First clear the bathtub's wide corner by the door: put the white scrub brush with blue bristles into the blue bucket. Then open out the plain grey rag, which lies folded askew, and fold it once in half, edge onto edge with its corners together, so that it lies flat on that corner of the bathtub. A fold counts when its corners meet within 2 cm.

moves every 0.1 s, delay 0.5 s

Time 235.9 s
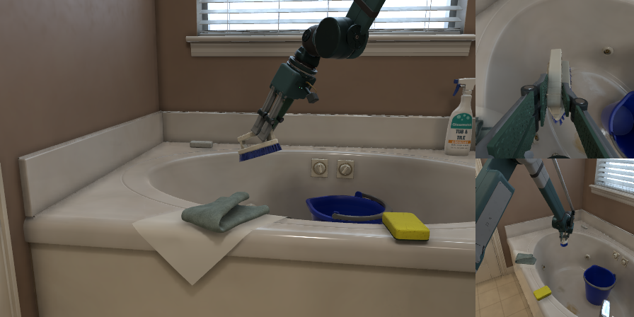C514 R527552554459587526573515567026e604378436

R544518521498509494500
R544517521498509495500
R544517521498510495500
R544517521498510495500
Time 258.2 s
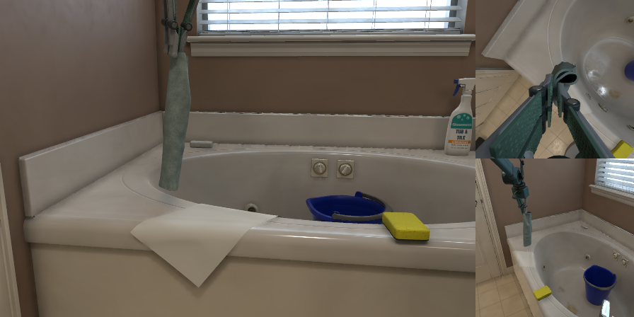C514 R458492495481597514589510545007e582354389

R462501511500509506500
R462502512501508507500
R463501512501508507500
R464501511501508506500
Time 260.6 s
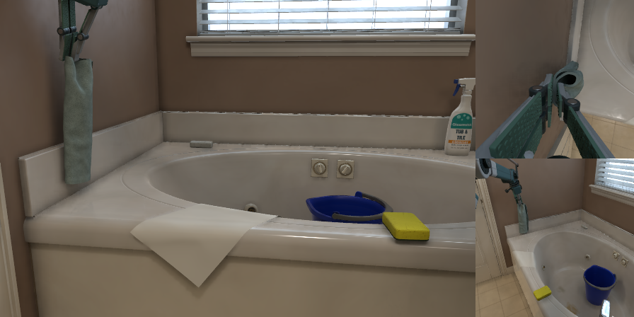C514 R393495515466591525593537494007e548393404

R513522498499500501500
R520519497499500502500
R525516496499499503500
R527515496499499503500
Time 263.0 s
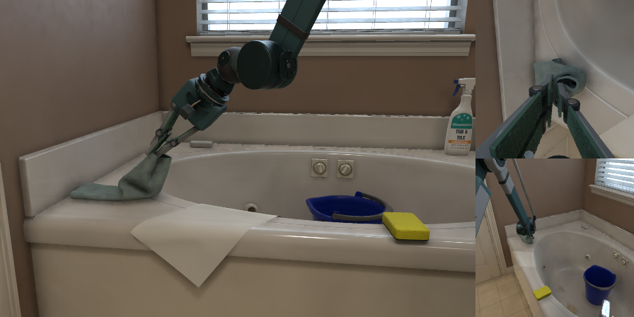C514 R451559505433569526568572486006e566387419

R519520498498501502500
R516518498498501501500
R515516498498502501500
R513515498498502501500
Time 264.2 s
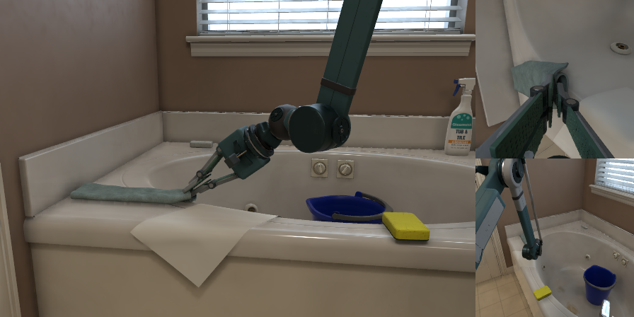C514 R472581502426562528557579478004e567403433

hold
hold
hold
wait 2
R509496496
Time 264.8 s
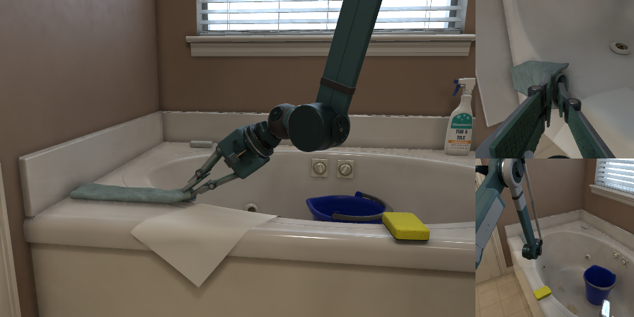C514 R472581502426562528558579478026e567403433

R517490493
R515480495498500495500
R507474498496500489500
R500470500495500485500
R493471502495499484500
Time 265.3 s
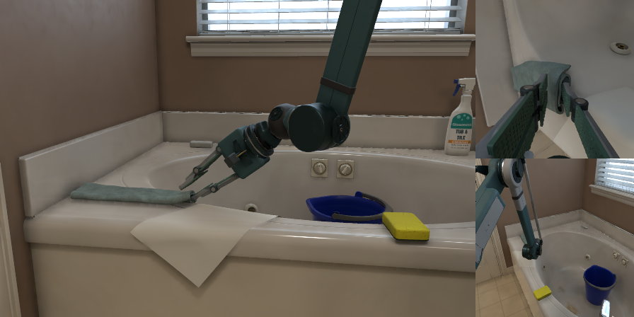C514 R473581501426562528558579478028e567402433

R486474504498496484500
R480480507501492486503
R475488508503488490500
R473496508505486494505
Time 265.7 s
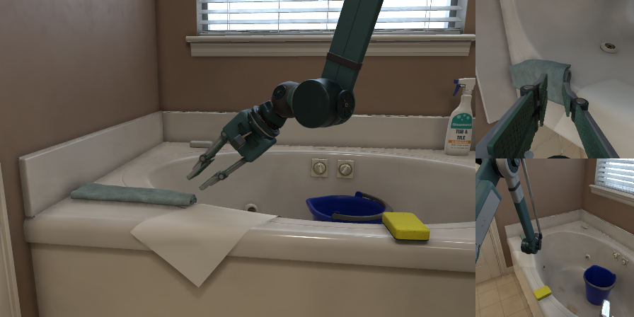C514 R477570499436573524568569474028e573387425

R472501509506485496500
R472501509506484496506
R472501509506484497500
R472502508507485497500
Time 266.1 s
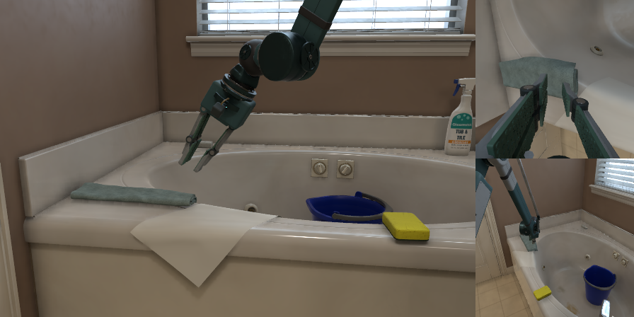C514 R469561502451586516584551483028e572380418

R472502509507485497500
R472502509506484496504
R473502509506484496500
R472502508506485497500
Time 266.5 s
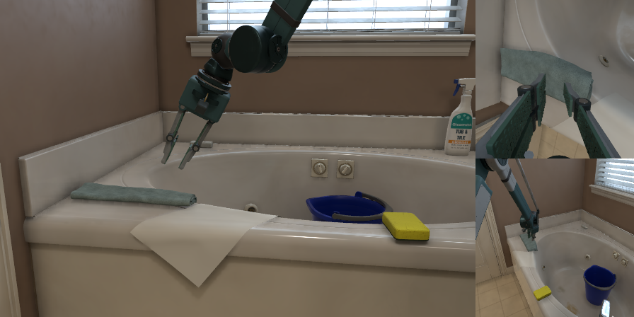C514 R457561506455589511589544508034e566386419

R472502509506485497500
R472502509507484496504
R473502509507484496500
R473502508506485497500
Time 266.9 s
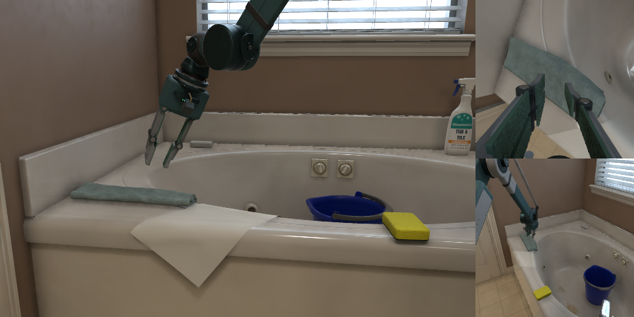C514 R444562510460591508587535534038e560394420

R472502509506485497500
R472502509507484497504
R472502509507484497500
R472502509507485496500
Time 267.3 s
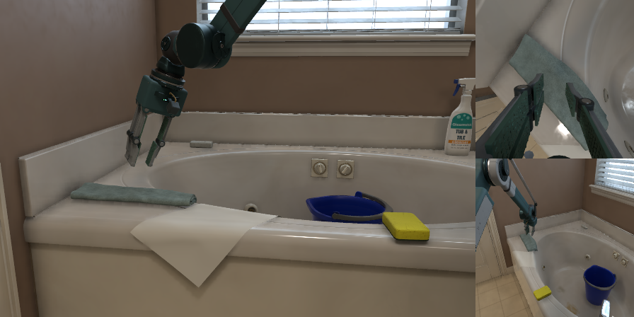C514 R432562515465594506578525558042e554404421

R472502509506485496500
R472502509507485497504
R473502509507485497500
R474502508506486497500
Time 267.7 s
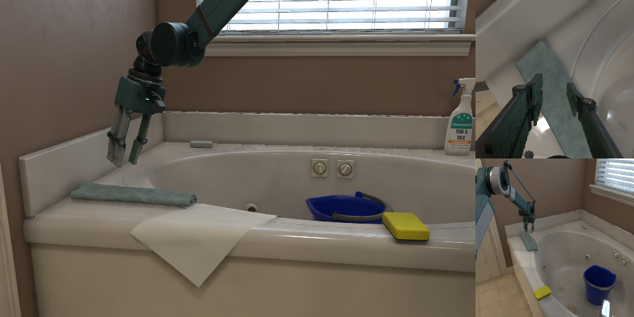C514 R420563519470595506562515577046e547416422

R484502505504491499500
hold
R500501501
hold
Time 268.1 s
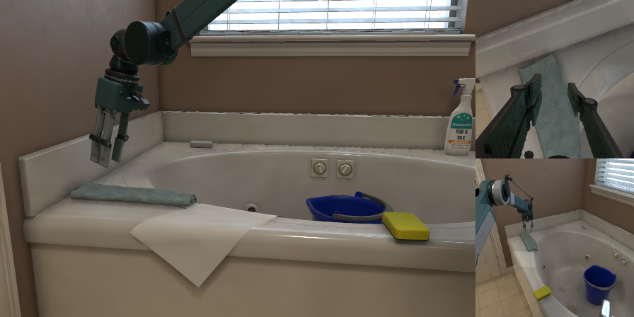C514 R407564523477597507542504591050e540433423

hold
hold
hold
R500500501
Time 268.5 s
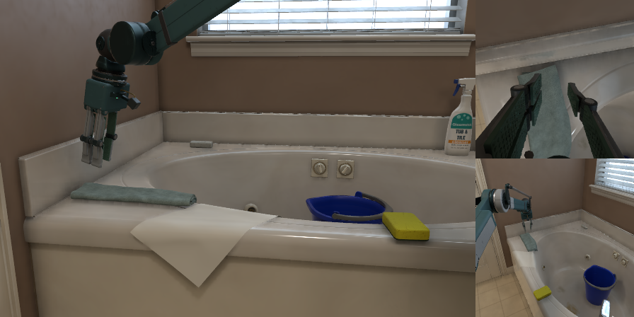C514 R403564524478597508535500594050e538439422

hold
hold
R500500500
hold
R498507502498499504492
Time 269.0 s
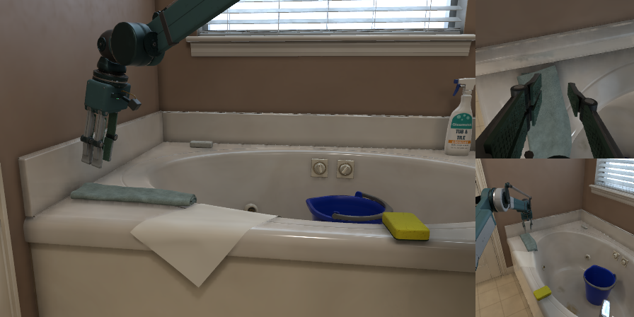C514 R403564524477597508535500594050e538438422

R493520504494497510500
R490529505492496513486
R489531504492495514500
R493528504493496511500
R497524502496498506500
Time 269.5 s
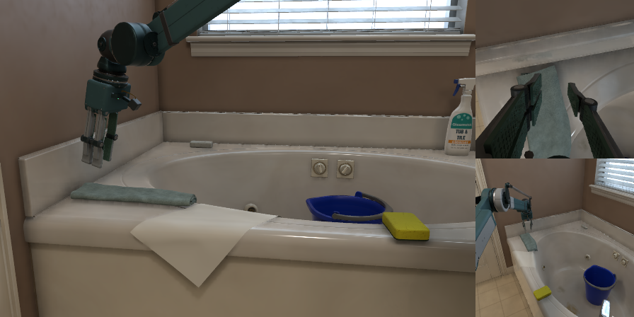C514 R403565525475597507534502594050e538439423

R498516499499499502488
R499508496500500501500
R499504495500500500490
R499502494500500500490
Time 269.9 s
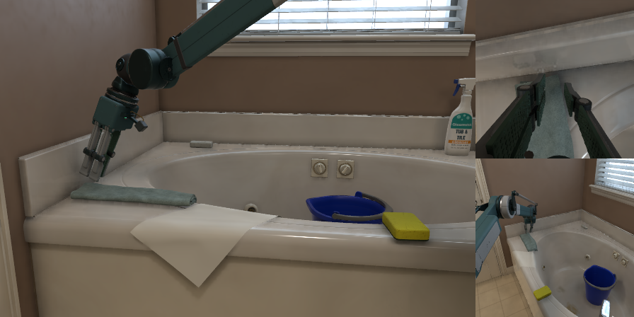C514 R399578527459591495527517595036e541452430

R499500495500500500492
R499496496
R499495496501500500495
R498497496
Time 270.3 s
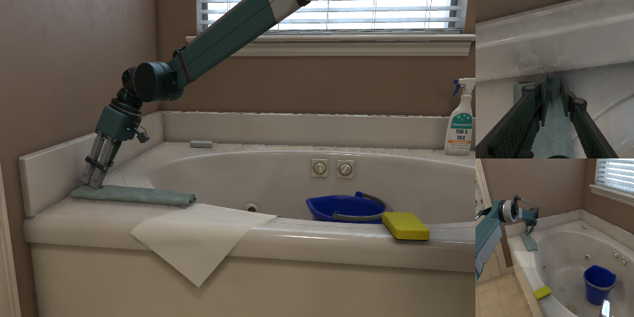C514 R398582525457590494526519595016e541454430

R498500497
hold
hold
R500500500
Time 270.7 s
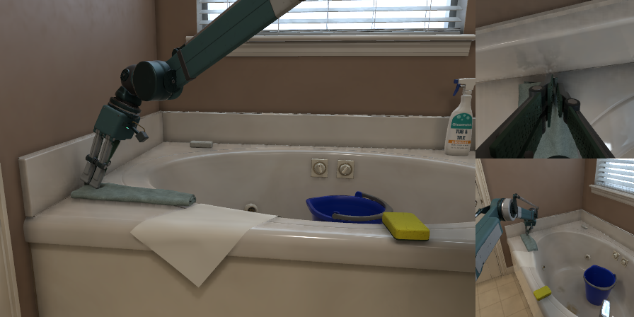C514 R398580523457590494526519595004e541451429

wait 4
R500500499
hold
hold
hold
R502488496501501497500
R503476493503502493500
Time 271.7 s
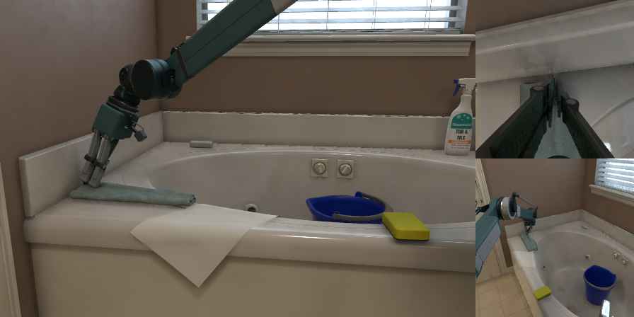C514 R397580523457590494526518595004e540450429

R504470491505502491500
R504474492505502492500
R503483496
R500495499
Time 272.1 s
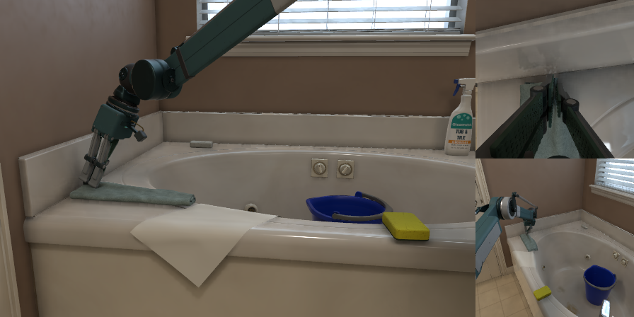C514 R398578522458590495527518595004e540448428

R499500500500500499500
R500500500
hold
hold
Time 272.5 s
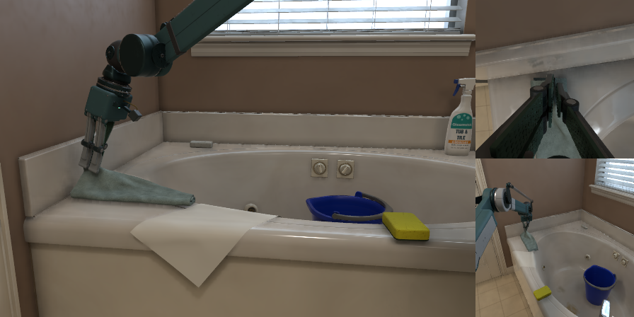C514 R400567519467594501531509595004e539437423

hold
hold
hold
hold
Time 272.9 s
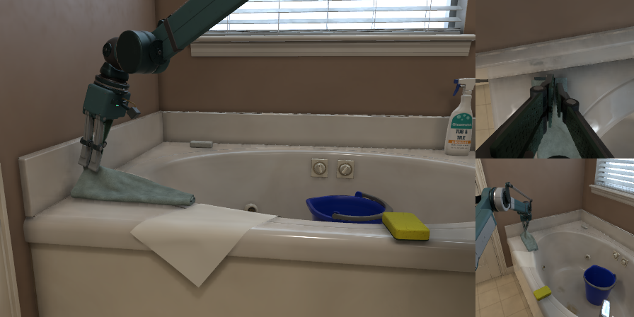C514 R399567519468595501530509595004e539437423

hold
R507484497500504499500
R515468494499507498500
R518460493499508496500
R517464494498508495500
R517460494499508496500
R517459494499509496500
R518457495498509496500
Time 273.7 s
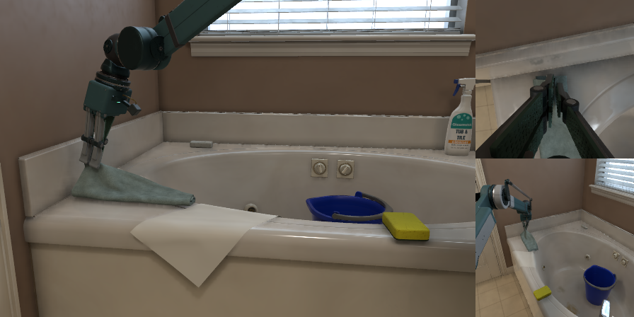C514 R403560517468595503536509593004e541428421

R518456496498509496500
R519454496498509496500
R518455496499508496500
R517455497499508496500
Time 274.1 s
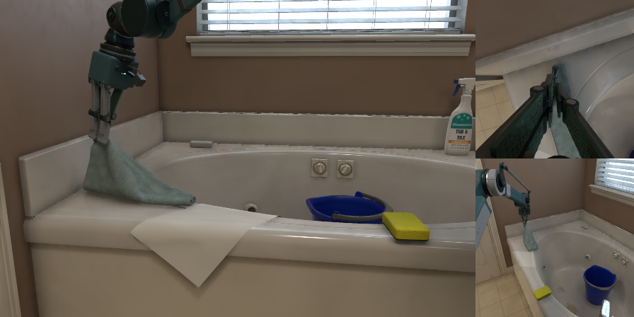C514 R410542514474596505548509587004e545411417

R515455497499509496500
R512456498499509497500
R509456498499509497500
R507455499499509496500
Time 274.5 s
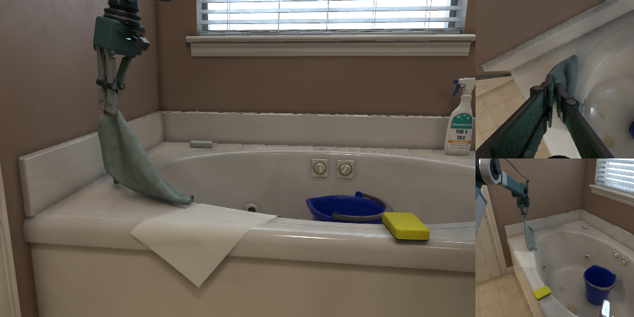C514 R419522512480598505559508580004e551397412

R505455499499509496500
R504457499499509497500
R504456499499508497500
R504456500499508497500
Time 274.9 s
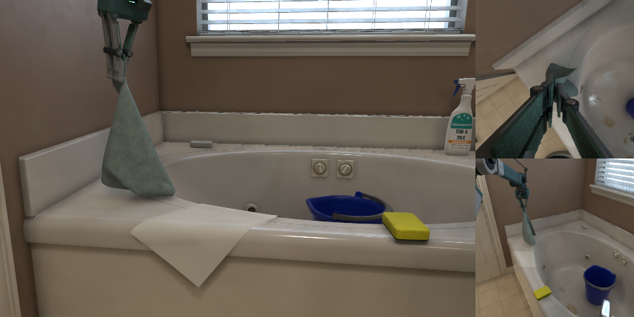C514 R424502511485599506570506571004e556387408

R504459500499508497500
R503476500500505499500
R501494500
hold
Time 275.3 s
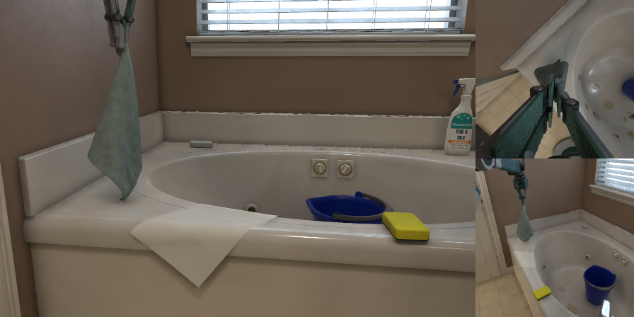C514 R426482511492600505579504561004e557384406

hold
hold
hold
R500499500500501500500
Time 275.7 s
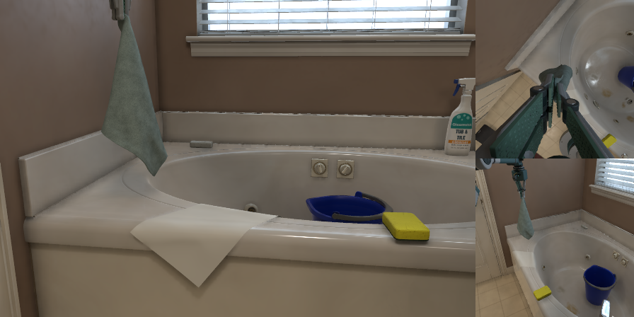C514 R428470510494600505583502555004e558383406

hold
R500500500
hold
hold
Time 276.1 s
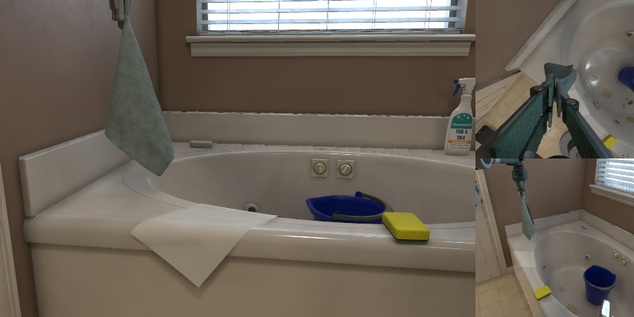C514 R428471511494600505583502555004e558383406

hold
hold
hold
hold
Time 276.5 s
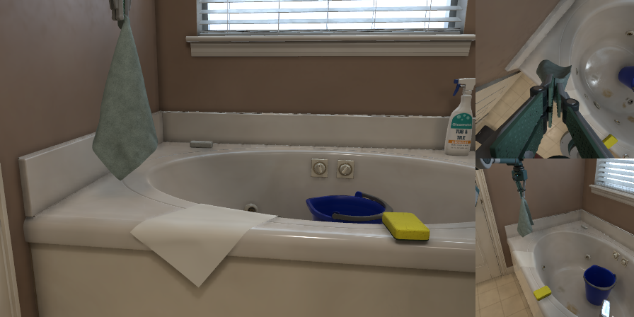C514 R428470511494600505584502555004e558383406

hold
hold
hold
hold
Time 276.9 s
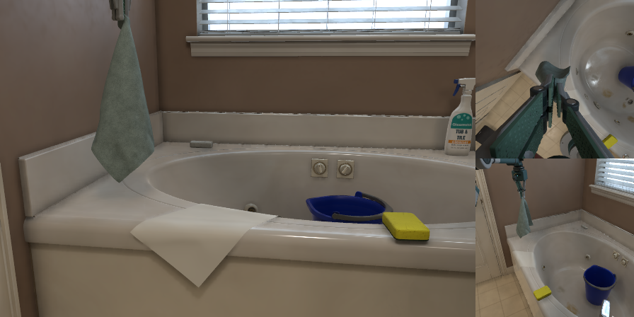C514 R428470511494600505584502555004e558383406

hold
hold
hold
hold
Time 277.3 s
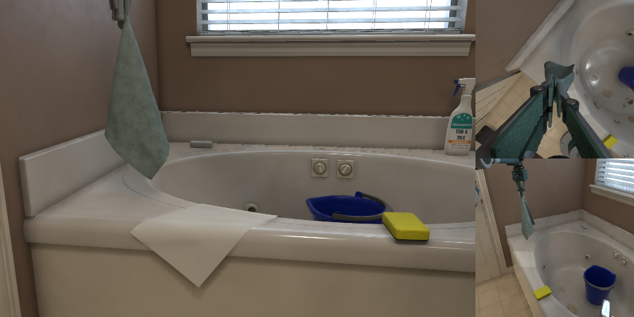C514 R428470511494600505584502555004e558383406

hold
hold
hold
hold
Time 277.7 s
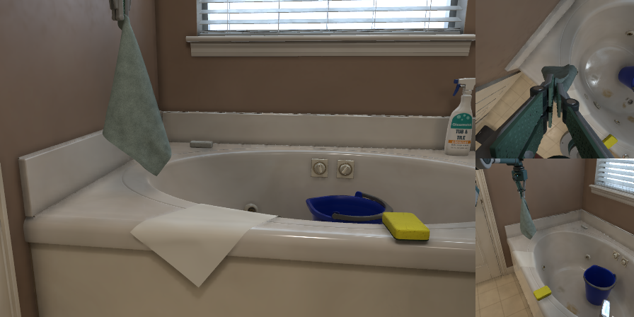C514 R428470511494600505584502555004e558383406

hold
hold
hold
hold
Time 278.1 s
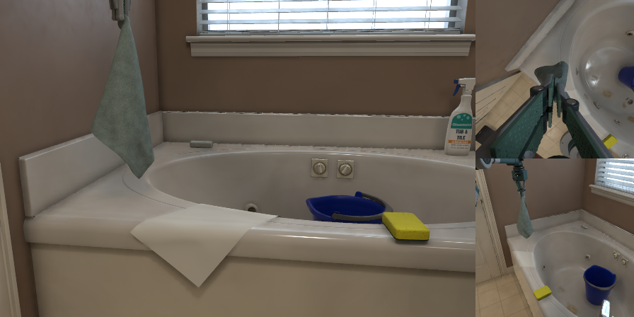C514 R428470511494600505584502555004e558383406

hold
hold
hold
hold
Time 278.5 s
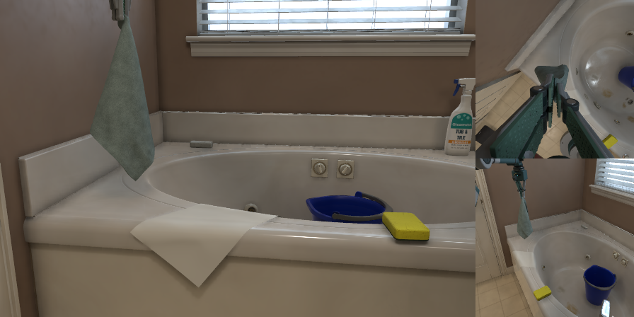C514 R428470511494600505584502555004e558383406

hold
hold
hold
hold
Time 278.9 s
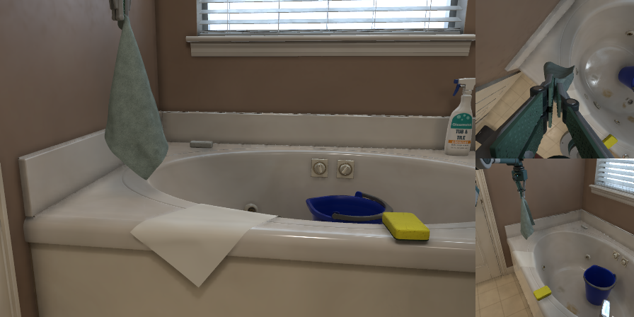C514 R428470511494600505584502555004e558383406

hold
hold
hold
hold
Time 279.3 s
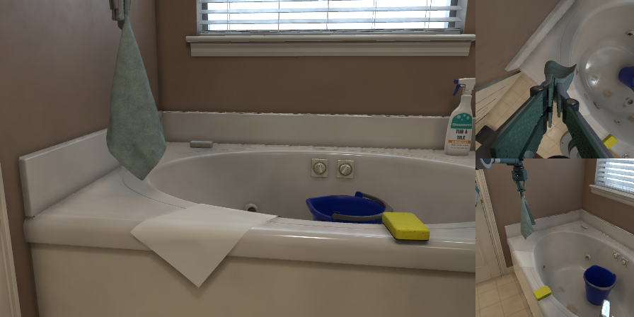C514 R428470511494600505584502555004e558383406

hold
hold
hold
hold
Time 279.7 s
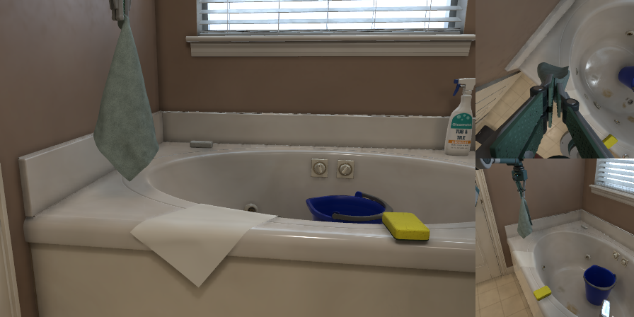C514 R428470511494600505584502555004e558383406

hold
R510501507499508499500
R520503513499516499500
R524503515498518500500
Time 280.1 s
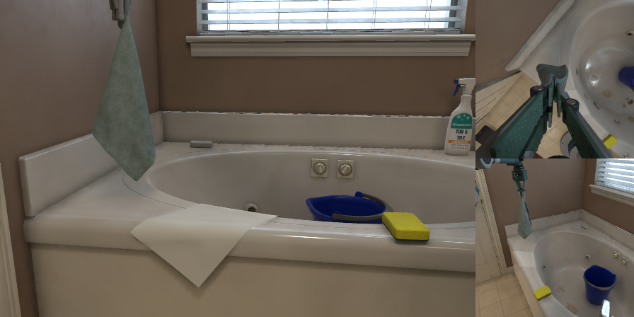C514 R428470511494600505584502555004e558383406

R522502513498518499500
R523503514498519498500
R523503514499519499500
R522503514499518499500
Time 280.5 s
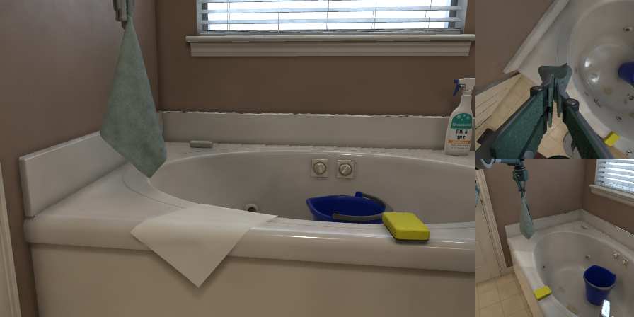C514 R432471514495600505590502544004e560382407

R522503514499518498500
R523505515498518498500
R523506514499518499500
R523511514499518499500
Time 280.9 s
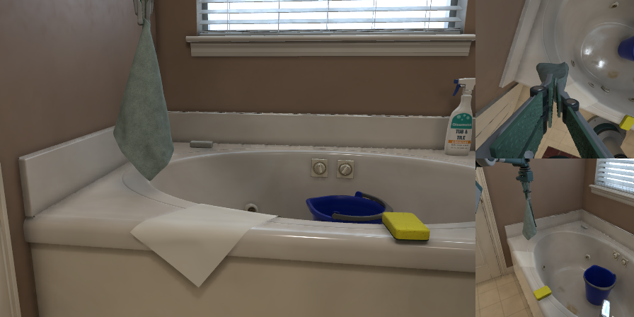C514 R443473519497600503599503517004e564380409

R523516514499518499500
R522528513498517499500
R520538511498515499500
R513546507499509499500
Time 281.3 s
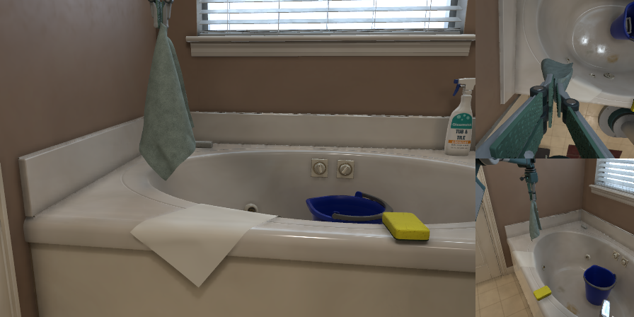C514 R453475526499600502599502489004e568378412

R507549502500504499500
R503552500500501498500
R502551500
R502551500
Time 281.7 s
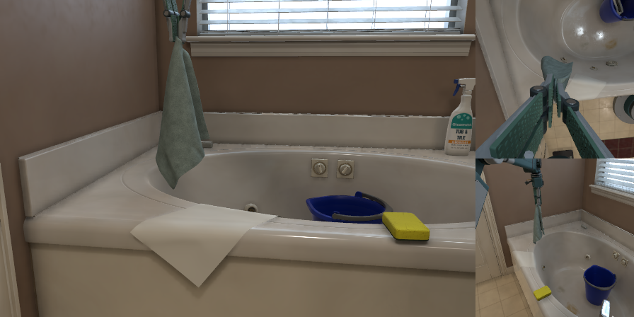C514 R463487531499600500593501464004e571379416

R501551499
R497549496
R492546494
R486542491
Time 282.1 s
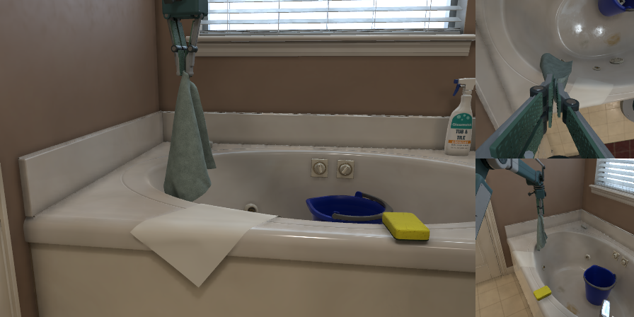C514 R465510532500600500592500461004e569385419

R482539489
R480536488
R480535488
R480534487
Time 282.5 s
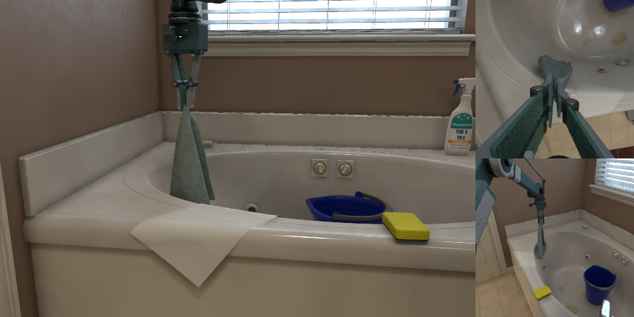C514 R464533530500600500592500461004e564394423

R479533486
R478530485500500501500
R477526485499499502500
R476522484499499502500
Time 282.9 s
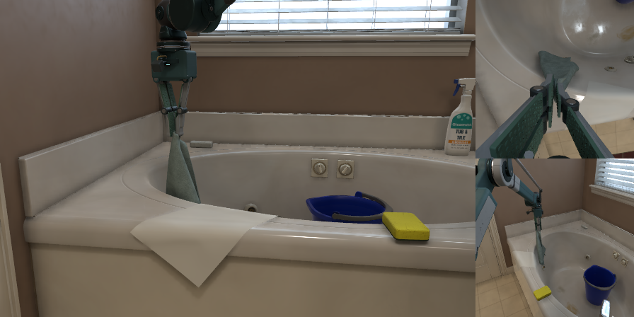C514 R455550525501600500592499461004e556405424

R476520484499499502500
R475517483499498503500
R474515482499498504500
R473513482499497504500
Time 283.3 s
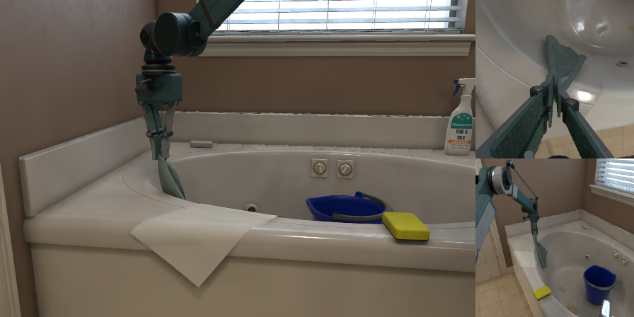C514 R445563519500600500592500462004e549415424

R472510482499496504500
R471507481498496505500
R471505481498495506500
R472504481498495507500
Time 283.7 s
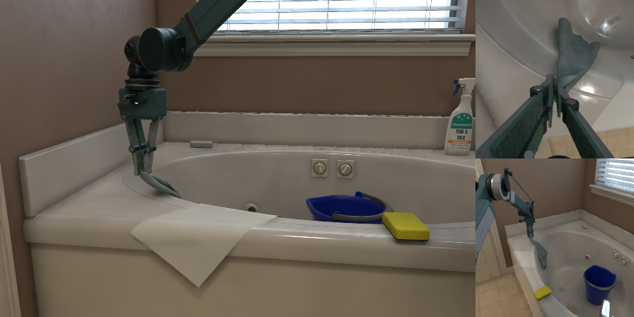C514 R434571511497600498593502464004e543422422

R473505481498495507500
R475505481498495507500
R476505481498495506500
R478505481498495506500
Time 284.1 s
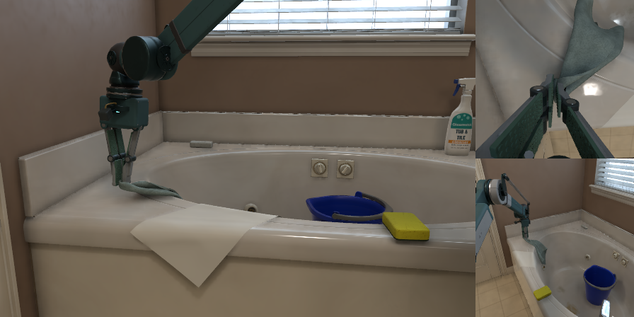C514 R421575503492600496595507471004e539428419

R479505481497495506500
R479504480497494507500
R479505480498494507500
R480505481498495506500
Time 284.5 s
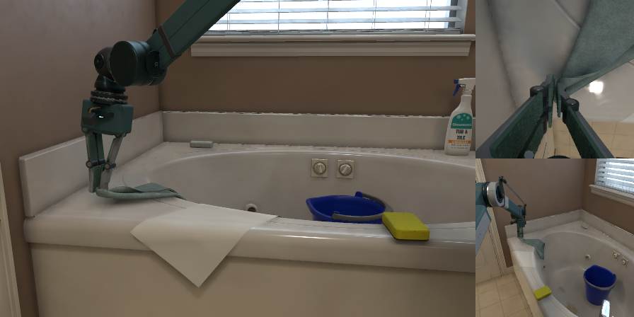C514 R409577495484598493596514478004e535431416

R481505483498495506500
R488503489498497504500
R497500496499499502500
hold
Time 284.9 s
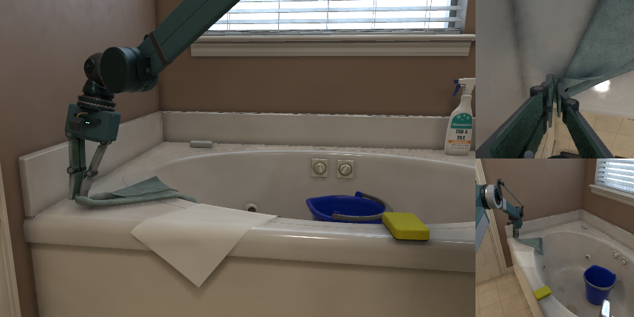C514 R399580486476596488597522486004e533434414

R500500500
hold
hold
R500500500500499500522
